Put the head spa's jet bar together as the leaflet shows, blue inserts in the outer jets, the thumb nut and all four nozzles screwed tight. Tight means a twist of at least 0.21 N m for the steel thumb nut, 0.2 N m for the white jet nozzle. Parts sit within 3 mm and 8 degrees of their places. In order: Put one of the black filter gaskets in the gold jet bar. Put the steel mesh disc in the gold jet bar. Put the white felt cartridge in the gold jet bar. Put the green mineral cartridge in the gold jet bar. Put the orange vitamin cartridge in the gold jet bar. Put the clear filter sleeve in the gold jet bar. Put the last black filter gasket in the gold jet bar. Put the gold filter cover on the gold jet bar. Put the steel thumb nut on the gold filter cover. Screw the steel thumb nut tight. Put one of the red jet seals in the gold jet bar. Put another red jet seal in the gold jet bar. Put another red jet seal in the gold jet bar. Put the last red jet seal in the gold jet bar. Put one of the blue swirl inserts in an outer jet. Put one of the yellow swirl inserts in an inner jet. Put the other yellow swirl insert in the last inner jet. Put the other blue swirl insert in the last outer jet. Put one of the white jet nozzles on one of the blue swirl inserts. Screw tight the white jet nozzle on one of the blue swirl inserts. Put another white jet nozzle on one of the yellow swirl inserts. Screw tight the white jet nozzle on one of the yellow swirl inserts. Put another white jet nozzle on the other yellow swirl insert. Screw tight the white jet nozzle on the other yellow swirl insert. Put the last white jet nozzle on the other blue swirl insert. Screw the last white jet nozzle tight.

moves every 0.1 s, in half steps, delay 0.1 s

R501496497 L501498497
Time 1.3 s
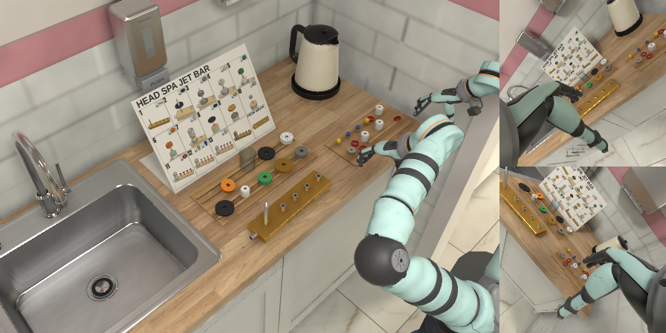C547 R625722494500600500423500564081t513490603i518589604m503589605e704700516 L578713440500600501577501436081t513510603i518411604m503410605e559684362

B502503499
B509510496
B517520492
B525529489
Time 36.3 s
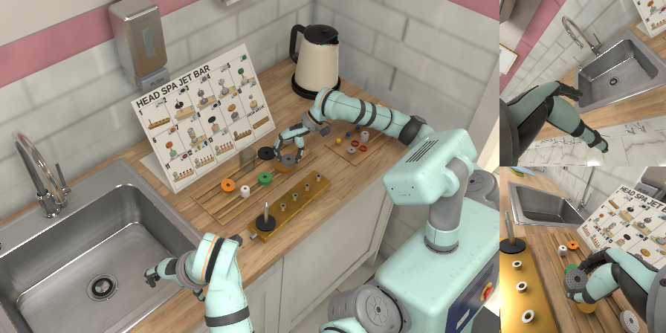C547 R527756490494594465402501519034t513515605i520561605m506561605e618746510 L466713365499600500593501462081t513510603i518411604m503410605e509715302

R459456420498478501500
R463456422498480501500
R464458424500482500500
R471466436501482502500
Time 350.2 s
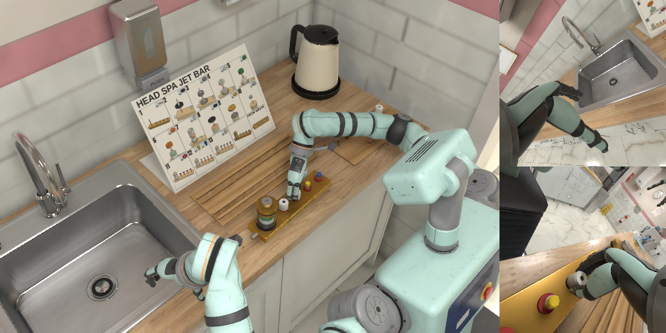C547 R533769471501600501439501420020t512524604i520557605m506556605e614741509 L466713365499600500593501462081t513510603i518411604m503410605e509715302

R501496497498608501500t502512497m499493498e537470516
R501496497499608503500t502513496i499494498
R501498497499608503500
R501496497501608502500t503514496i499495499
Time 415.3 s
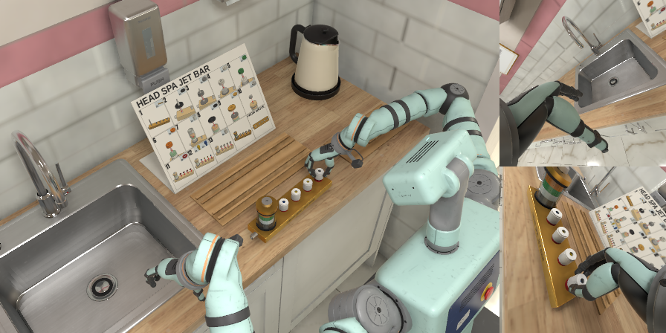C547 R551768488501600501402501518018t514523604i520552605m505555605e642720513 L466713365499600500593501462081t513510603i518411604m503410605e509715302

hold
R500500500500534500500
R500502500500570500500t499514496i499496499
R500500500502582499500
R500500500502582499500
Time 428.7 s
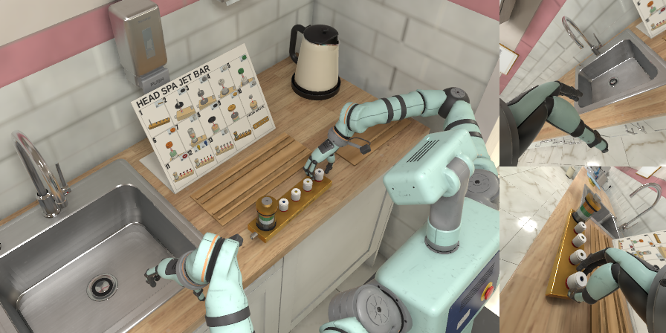C547 R552768489501600500409501458033t512516604i521562606m505562605e643725514 L466713365499600500593501462081t513510603i518411604m503410605e509715302

R502498499497398499500
R501498497497406499500t500503500i499496500m500497500
R501496497499442498500t500505500i499494500m500495500
R503496496500478500500i500494500m500495500
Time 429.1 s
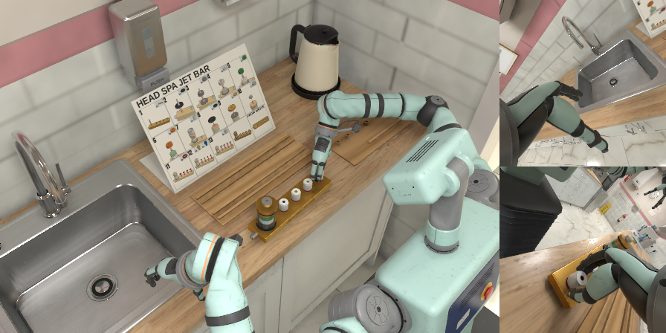C547 R551769489500600500462500407032t512517604i520561606m505561605e630731514 L466713365499600500593501462081t513510603i518411604m503410605e509715302

Rt500504501i500495500m500495500
R504498500t500503500m500496500
Rt501500500m500499500
Rt501505499i499496499m500497499
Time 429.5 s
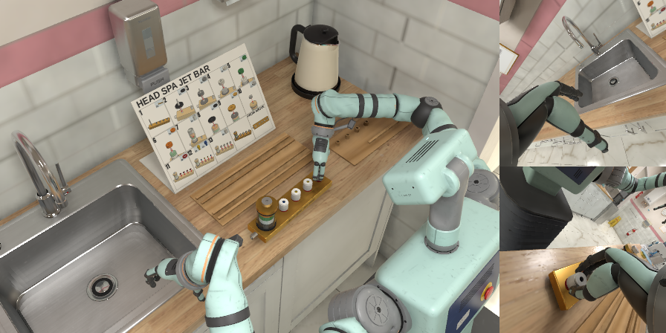C547 R551768489500600500472500404022t512521605i520556606m505556606e627732513 L466713365499600501593502462081t513510603i518411604m503410605e509715302

R503498501499506498500t501511497i499493498m500495498
R503498501500542500500t501514496i499492497m500494497
R503498498502582499500e564482508
R503498498500598500500t501514496i499490497m500493497
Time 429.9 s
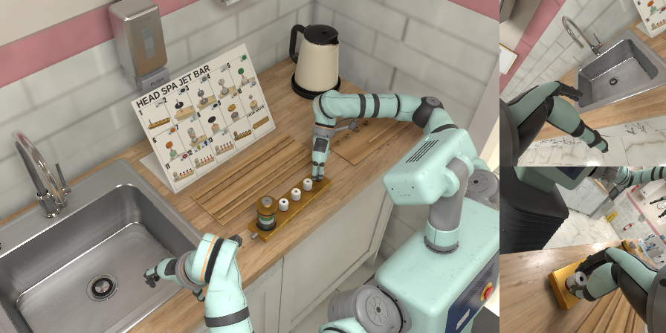C547 R551769489501600500459500409020t512523604i520555606m505555605e630731514 L466713365499600500593501462081t513510603i518411604m503410605e509715302

R502498499501602502500t502514496m500493498
R502496499501602502500t503514496i498491498
R502496499499600503500
R502498499499600503500
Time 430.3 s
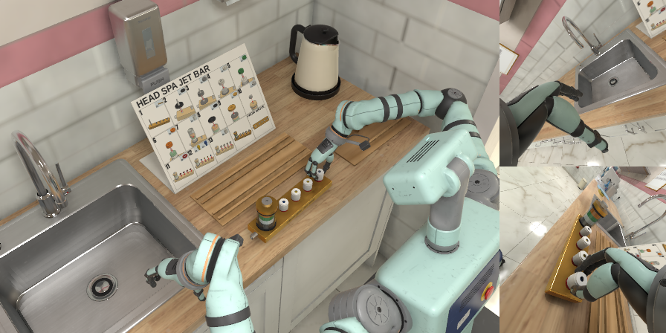C547 R551769489501600500407501463019t511523604i521554605m506555605e643723514 L466713365499600500593501462081t513510603i518411604m503410605e509715302

R502498499498602501500
R501498497500602500500
R501498497501602502500
R501498497501602502500t505514496
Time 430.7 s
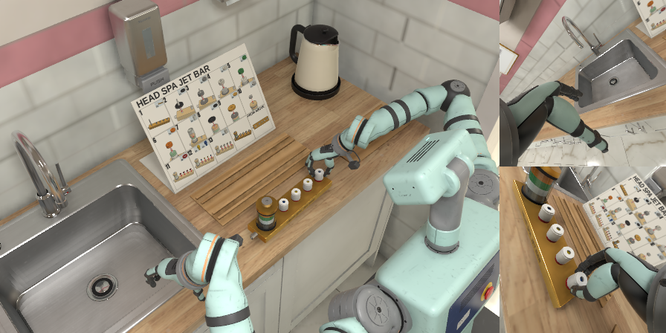C547 R551769489501600499408501538019t511523604i520554606m506555605e640715512 L466713365499600500593501462081t513510603i518411604m503410605e509715302

R501498497502602499500
R501498497502602499500
R501498497502594499500t504511497i499493498m499495498
R499496498503558498500t501504499i500498499m500498499
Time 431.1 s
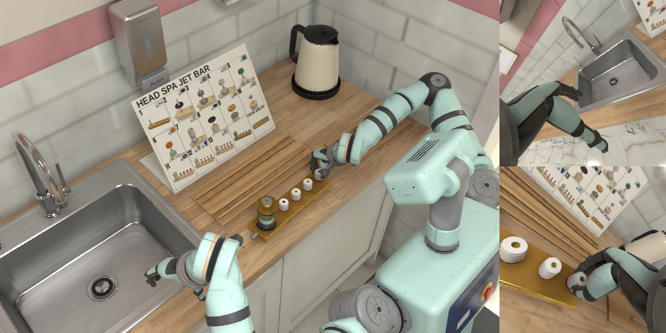C547 R551769489499600498461501592019t511523604i520554606m506555605e622705507 L466713365499600500593501462081t513510603i518411604m503410605e509715302

R499496498502514499500t500499500i500501500m500501500
R502496499500462500500t500499500m501501500
R502496499500420500500t501498500i500502500m500502500
R503498501500402500500t501498500i500502500m500502500
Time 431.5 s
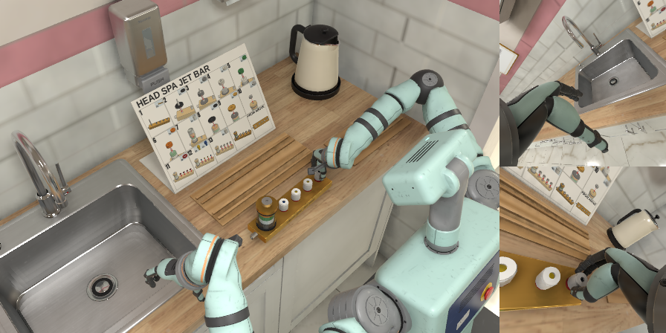C547 R551769489500600499473501596022t510521604i520555606m505557605e619702505 L466713365499600500593501462081t513510603i518411604m503410605e509715302

R505498502501398502500t501495500i500507500m500505500
R504498500499398503500t501494500
R504498500498398501500t501496500e574538513
R504498503498398501500t501499501
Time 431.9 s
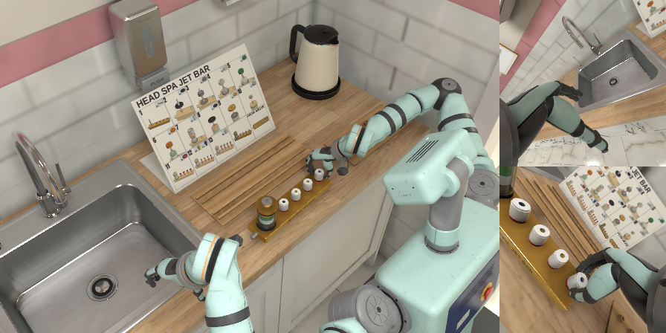C547 R551769489501600499409501542033t511516604i520562606m506561605e640717513 L466713365499600501593501462081t513510603i518411604m503410605e509715302

R503498501498398501500
R503496501498400501500t501502500
R502496499498400501500
R502498499497398502500
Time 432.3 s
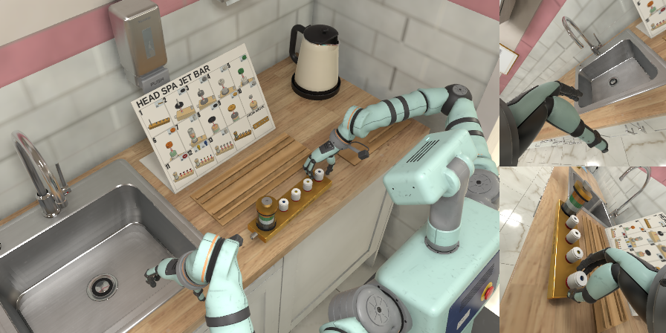C547 R552769489501600500403501476034t512516605i520562606m506562605e644721513 L466713365499600501593501462081t513510603i518411604m503410605e509715302

R502498499497398502500
R501498497497398499500
R501496497499406498500t500502500i500496500m500497500
R503496496500440500500t500504500i500494500m500495500
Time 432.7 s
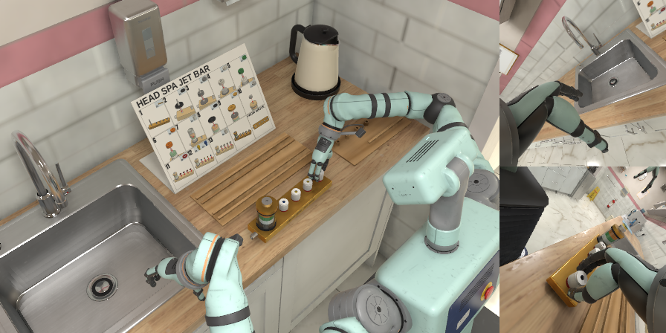C547 R552769489501600500448500415033t513517604i520563606m506562605e633730514 L466713365499600500593502462081t513510603i518411604m503410605e509715302

R503498496500478500500i500494500
Rt500504500i500494500m500495500
Rt500504500m500496500
Rm500499500
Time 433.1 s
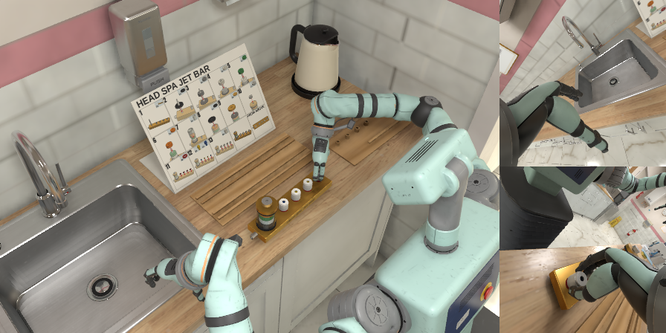C547 R551769489500600500472500404023t513521604i520556606m506557605e627731513 L466713365499600500593501462081t513510603i518411604m503410605e509715302

Rt499500500i499497499
R503498501500508500500t500505499i499495499m500496499
R503498501500544500500t501511497i499493498m499493498
R504498500500580500500t501513496i499492497m499493497
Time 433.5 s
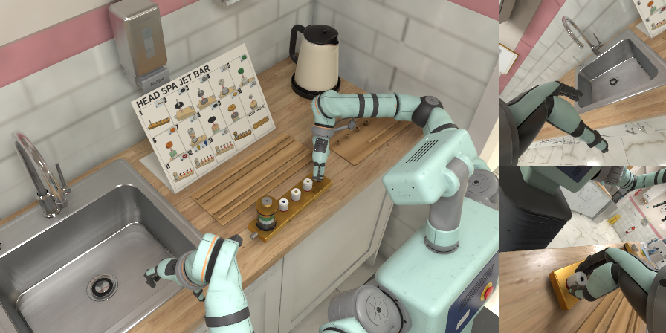C547 R551769489501600500465500406021t513522604i520554606m506556605e628731513 L466713365499600500593501462081t513510603i518411604m503410605e509715302

R504498500500598500500t501514496i498492497m499493497
R503498501500602500500e562462500
R502498499501602502500
R502496499499602503500i499492498
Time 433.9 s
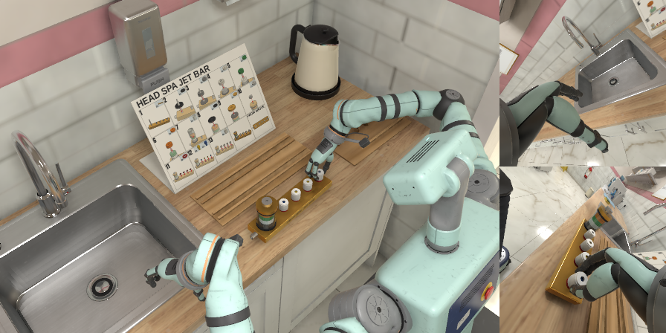C547 R551769489502600500407502463019t513523604i520554605m505555605e643723514 L466713365499600501593501462081t513510603i518411604m503410605e509715302

R502496499499600503500
R502496499501600502500
R500496500501602502500
R500498500501602502500
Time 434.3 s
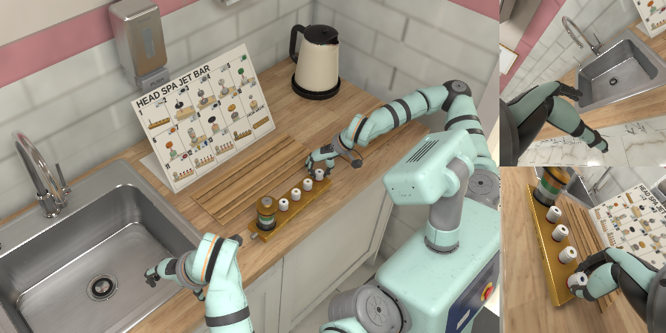C547 R551769489501600499408501538019t512523604i521553605m505555605e640715512 L466713365499600500593501462081t513510603i518411604m503410605e509715302

R500496500501602502500
R500496500500602500500
R500498500502602499500
R502498499503594498500t502510498i499495499m500495499
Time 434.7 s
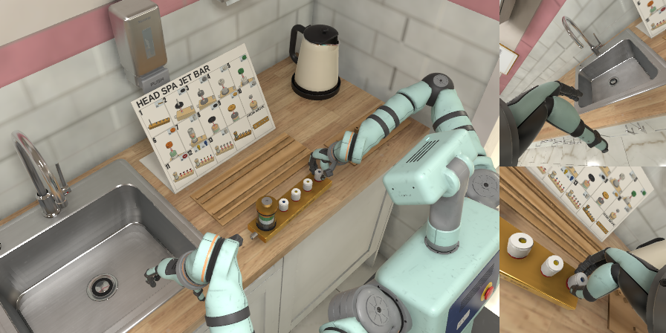C547 R551769489499600498452501588018t512523604i521552605m505555605e627707509 L466713365499600500593501462081t513510603i518411604m503410605e509715302

R502496499504558500500t501503500i500499500m500498500
R502496499503514501500t500499500i500501500m500501500
R504498500500462500500t501499500i500501500
R504498500499420498500t501498500i500502500m500502500
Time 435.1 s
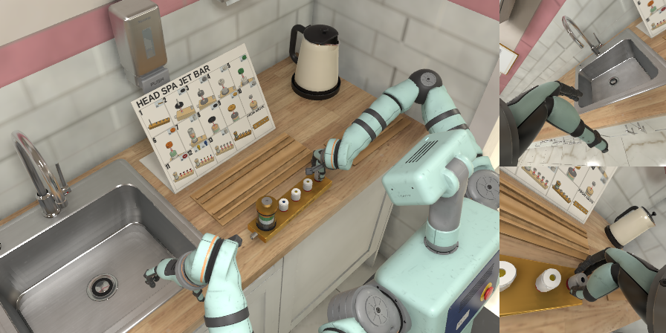C547 R551769489499600500480500598021t511521604i521553605m505557605e615700502 L466713365499600500593501462081t513510603i518411604m503410605e509715302

R504496500500402500500t501498500i500503500m500502500
R504496500499398503500t500495500i500507500m500505500
R504498500498398501500t500495500i500507500
R503498501500398500500t500497500
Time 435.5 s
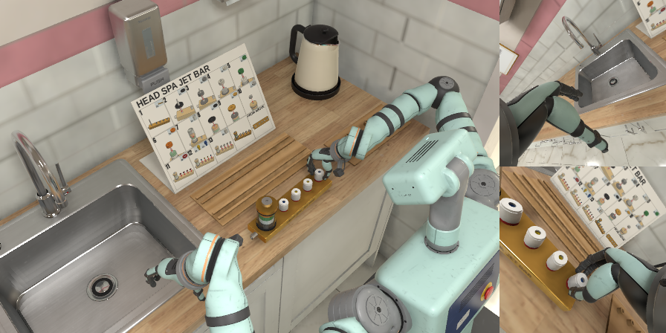C547 R551769488500600499419501559029t512518604i521558605m505560605e632712511 L466713365499600500593501462081t513510603i518411604m503410605e509715302

R503496501499398503500i499502500m501501500
R504496500499400503500
R503496501498400501500
R502496499498398501500t501501500
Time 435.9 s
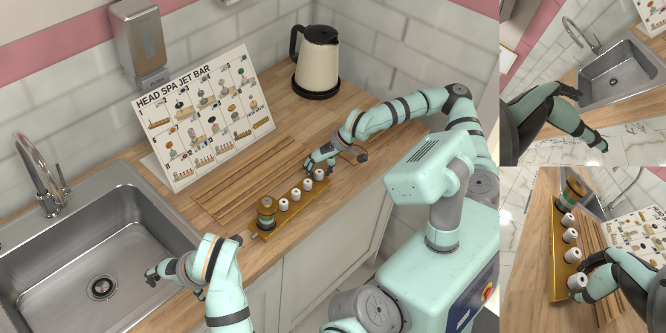C547 R551769489501600500403501476033t512516604i520562605m506562605e644722513 L466713365499600501593501462081t513510603i518411604m503410605e509715302

R502498499497398502500
R502498499497398499500
R502496499497398499500
R501496497498404501500t500503500i500497500m500497500
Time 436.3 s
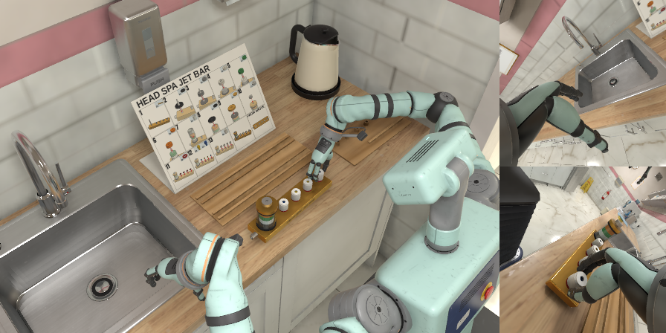C547 R552769489501600500447500415032t513517604i520562605m506561605e633730514 L466713365499600500593501462081t513510603i518411604m503410605e509715302

R501498497500440500500t500505500i500495500m500495500
Ri500495500
R503498498500496500500t500504500i500494500m500495500
Rt500501500i500499500m499500500
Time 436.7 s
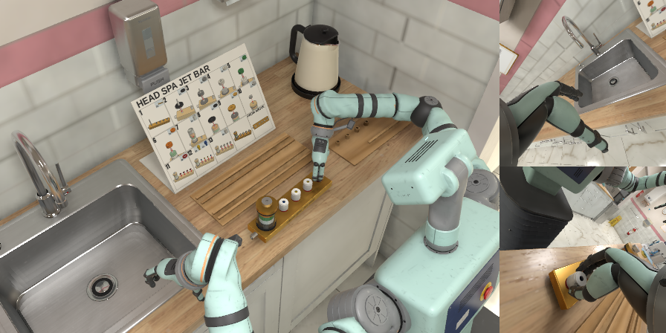C547 R551769489501600500472500404024t513520604i520557606m506557605e627731513 L466713365499600500593501462081t513510603i518411604m503410605e509715302

Rt500504499i500498499m500499499
Rt501510497i500496498m500497498
R503496498500508500500t501514496i499494498m500494498e503492501
R503496498500544500500e532488505
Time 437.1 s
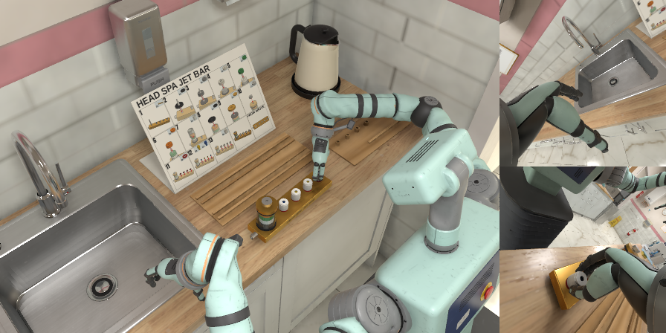C547 R551769489501600500471500404021t513522604i520555605m505555604e627731513 L466713365499600500593501462081t513510603i518411604m503410605e509715302

R503496496500580500500t501513497i499494499m500494499
R503496498500596500500t501512497m500495499
R502496499500600500500t502514497m500495498
R500498500501602502500m499494498
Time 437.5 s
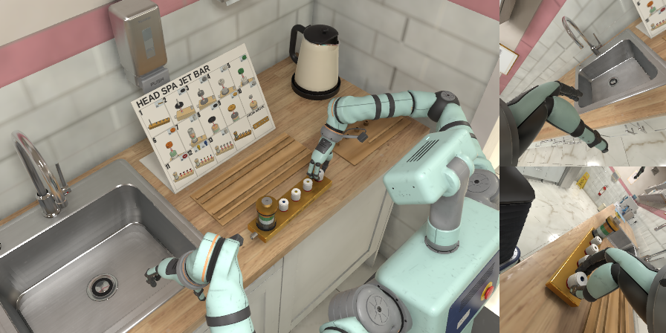C547 R551769489502600500422501438020t512523604i520554605m506555605e638727514 L466713365499600500593501462081t513510603i518411604m503410605e509715302

R500498500499602503500t503515496i499493498m499492497
R499498498499600503500
R499498498500600500500
R499496498500602500500
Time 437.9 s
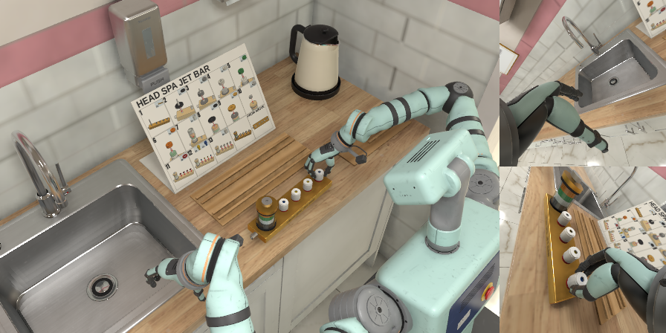C547 R551769489501600499401501510019t512523604i520553605m505554605e644718513 L466713365499600500593501462081t513510603i518411604m503410605e509715302

R500496500501602502500
R499498498503602501500
R499498498502602499500e406444468
R500496500502602499500
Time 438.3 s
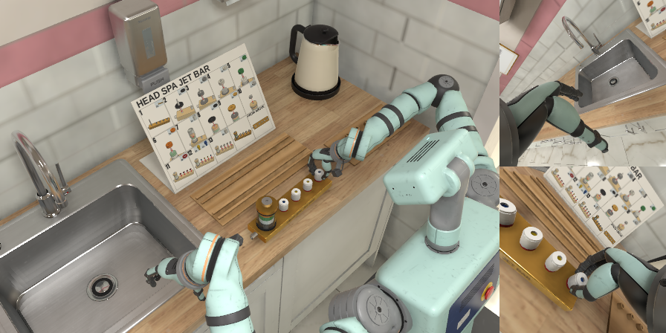C547 R551769489499600499437500577019t512523604i520553605m505554605e631710510 L466713365499600500593501462081t513510603i518411604m503410605e509715302

R500496500501594497500t502511497i499496499m500495498
R501496497503558498500t501504500i500499500m500498500
R501496497503512498500t500499500i500501500m500501500
R502496499501460497500t501498500i500501500
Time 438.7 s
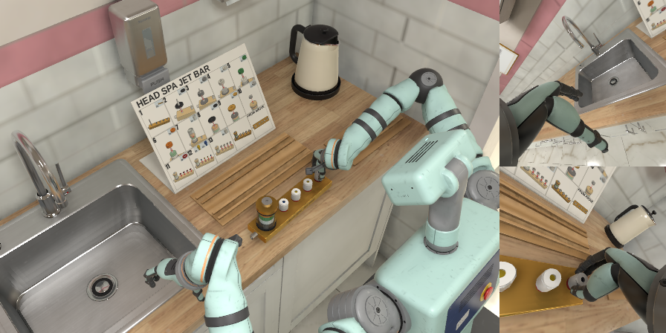C547 R551769489499600500485500599020t511522604i520554605m505556605e615698502 L466713365499600500593501462081t513510603i518411604m503410605e509715302

R503496498499420498500t501498500i500502500m500501500
R504498500500404500500t500497500i500503500m500501500
R505498502500400500500t500495500i500506500m500504500
R505498502500398500500t501495500i500506500m500505499
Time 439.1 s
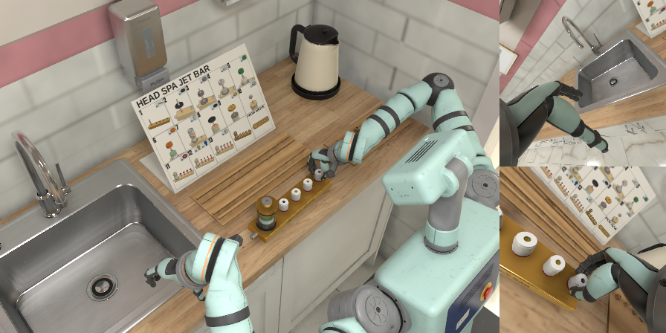C547 R551769488500600499432500574025t512519604i520556605m505558605e627707509 L466713365499600500593501462081t513510603i518411604m503410605e509715302

R505498502498398501500t501497500m501504500
R505498502498398501500t501499500
R503496501498398501500
R503496501498398501500
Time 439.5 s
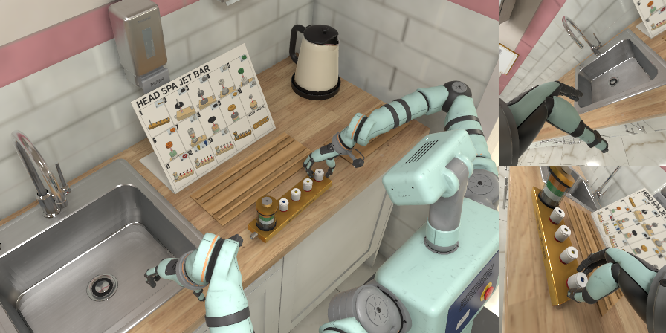C547 R551769488501600500400501505033t512516604i520561605m506562605e643717513 L466713365499600501593501462081t513510603i518411604m503410605e509715302

R500498500498398501500
R500498500498398501500
R502498499497398499500
R503496496497398499500
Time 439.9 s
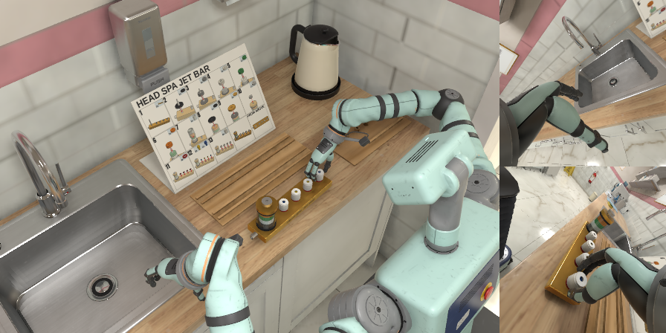C547 R551769489501600501425501434033t513516604i520562605m506562605e640725514 L466713365499600500593501462081t513510603i518411604m503410605e509715302

R503496496497406499500t500503500i500498500m500498500
R503498496498440501500t500505500i500496500m500495500
R501498497500478500500t500505500i500496500m500495500
Rt500505500i500496500m500495500
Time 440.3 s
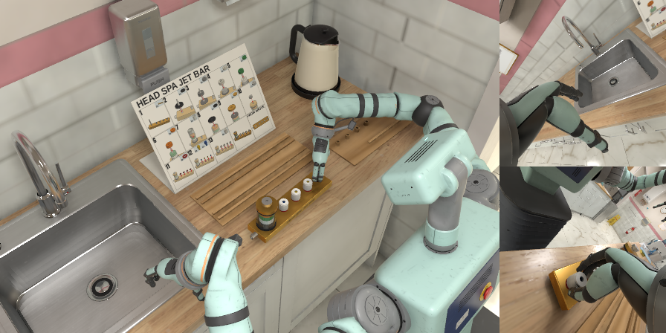C547 R551769489500600500471500404026t513520604i520558605m505557605e627730513 L466713365499600500593501462081t513510603i518411604m503410605e509715302

Rt500499500i500496500m500497500
Rt500501500i500501500m500499500
Rt501506499i500499500m500498499
R503498498500506500500t501507499
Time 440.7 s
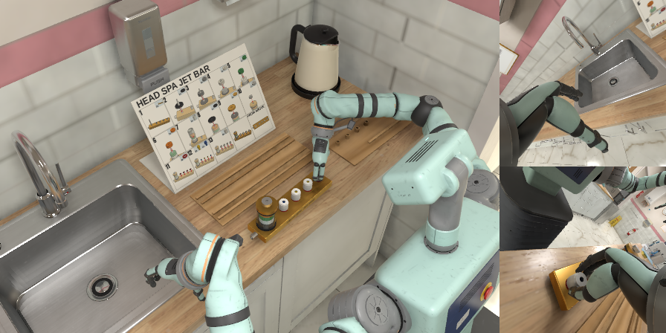C547 R551769489501600500472500404024t512520605i520557605m505555605e627730513 L466713365499600500593501462081t513510603i518411604m503410605e509715302

R503496498500542500500e534490504
R503496498500582500500t501507498i500497499m500497499
R505498497500598500500t502509498m500496499
R505498497499602503500t502510498i499497499m500495499
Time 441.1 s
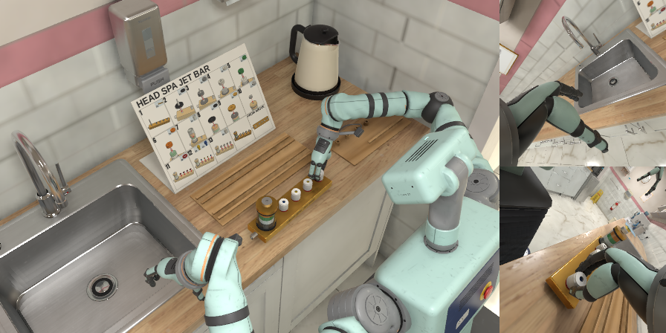C547 R551769489502600500435501424021t511521604i520555605m506555605e634728514 L466713365499600500593501462081t513510603i518411604m503410605e509715302

R502496499499602503500t503511497i499497499m499494498
R501496497498600501500t503512497i499496499m499493497
R501496497498602501500t503513497i500495499m499492497
R501496497501602502500t502514496
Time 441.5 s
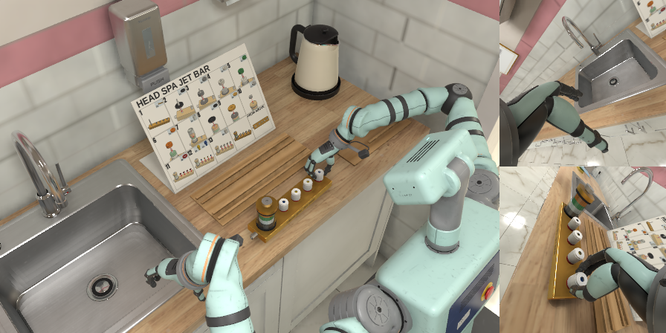C547 R551769488501600499400501491019t512522604i519554605m505555605e644720513 L466713365499600500593501462081t513510603i518411604m503410605e509715302

R501496497501602502500
R501496497501602502500i499495499m500492497
R501498497503602501500
R500498500502602499500e408440467
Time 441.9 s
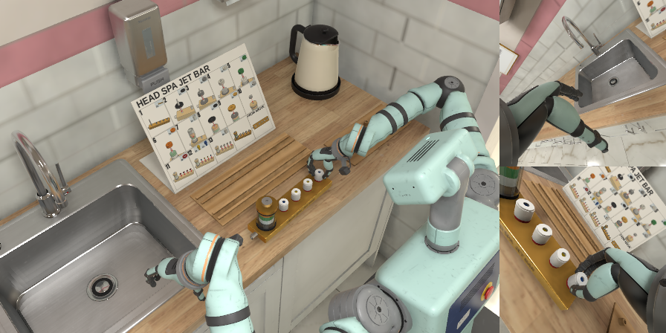C547 R551769488500600498423501564019t512523604i520554605m505555605e636712511 L466713365499600500593501462081t513510603i518411604m503410605e509715302

R500496500502602499500
R500496500502596499500t502510498i499497499m500493498
R500496500503558501500t501504500i500499500m500498500
R503494501503514501500t500499500i500501500m500501500
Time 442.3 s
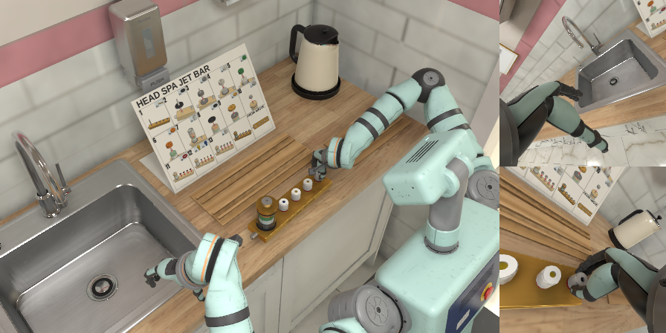C547 R551769489499600499483501598019t511523604i520554605m505555605e617699503 L466713365499600500593501462081t513510603i518411604m503410605e509715302

R504494500500466500500i500502500m500501500
R503496498500430500500t501499500i500502500m500502500
R503498498500416500500t500498500i500503500m500502500
R504498500500414500500t500495500i500505500m500505499
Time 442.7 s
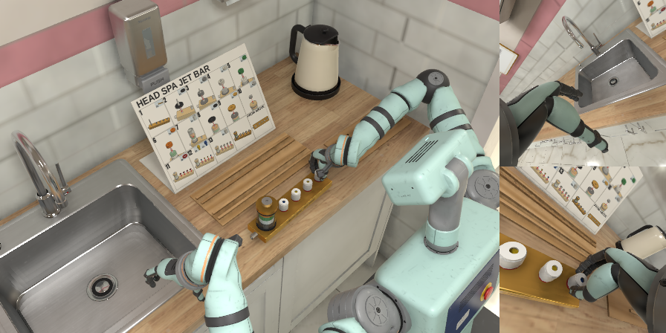C547 R551769488500600499445500584024t512521604i520557605m505558606e626705508 L466713365499600500593501462081t513510603i518411604m503410605e509715302

R504498500500414500500t500495500i500505500m500505499
R502498499501418502500t501504500i500498500m500496500
R503498501499448503500m500496500
R504498503498482501500
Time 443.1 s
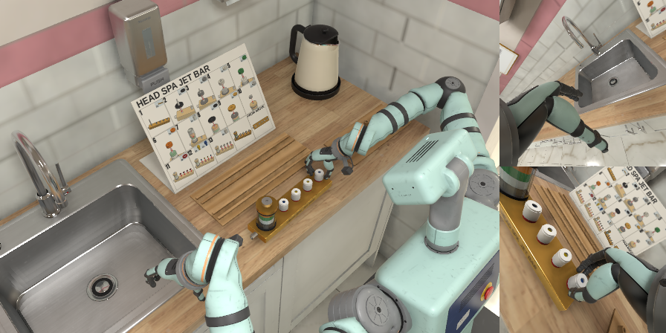C547 R551769488500600500409500543025t512521604i520558605m505558605e639714512 L466713365499600501593501462081t513510603i518411604m503410605e509715302

Rt501500500i500496500m500496500
Rt500504499i500499500m500498500
Rt500509498i500498499m500497499
hold
R503498501500506500500t500509498i500498500m500497499
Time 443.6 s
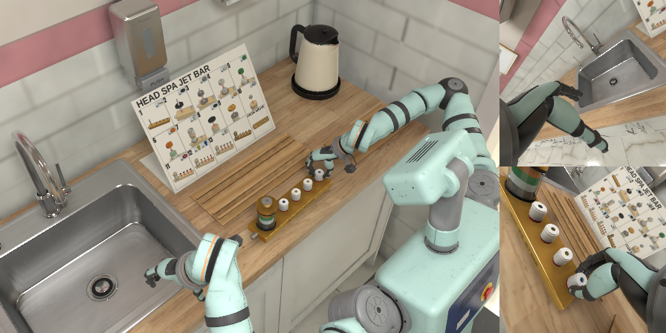C547 R551769488500600499409500541021t513522604i520555605m505556605e639714512 L466713365499600500593501462081t513510603i518411604m503410605e509715302

R501498502500532500500t500510498i500497500m500496499
R501498502500562500500t500511497i499496499m500495498
R500498500500576500500t501512497
R500498500500578500500t501513497i499496499m500494498
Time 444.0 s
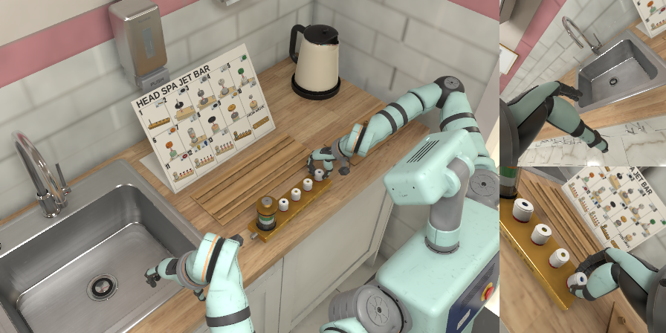C547 R551769488500600499427501568019t513523604i520554605m505555605e630709510 L466713365499600500593502462081t513510603i518411604m503410605e509715302

R501498502502580499500t502514496i499496499
R503498501502574499500t502511497i500497499m500495498
R503498501503544501500t501504499i500499499m500498499
R502498499502506499500t500499500i500501500m500501500
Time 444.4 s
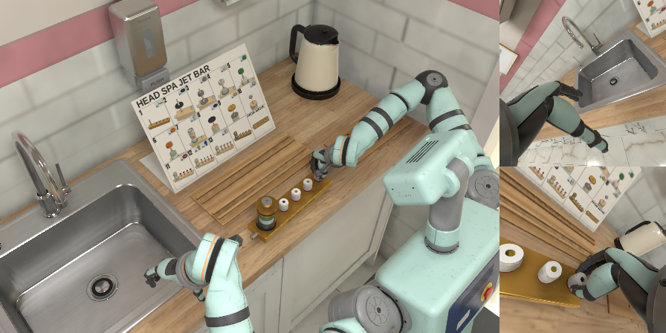C547 R551769489499600499470501595019t512523604i520554605m506555605e619702505 L466713365499600500593501462081t513510603i518411604m503410605e509715302

R503500498500458500500t501498500i500502500m500501500
R504500500500418500500t501498500i500502500m500502500
R504500500500400500500t500497500i500503500m500502500
R504498500500396500500t500496500i500504500m500504500
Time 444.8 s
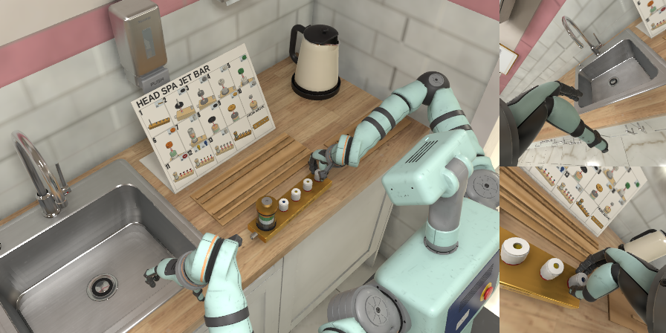C547 R551769488500600499446500584023t513521604i520555604m506557605e625707508 L466713365499600500593501462081t513510603i518411604m503410605e509715302

R504498500498394501500m500503500
R502498499498394501500i500503501
R503498501499394503500i500503501m500501500
R504500503499394503500m500501500
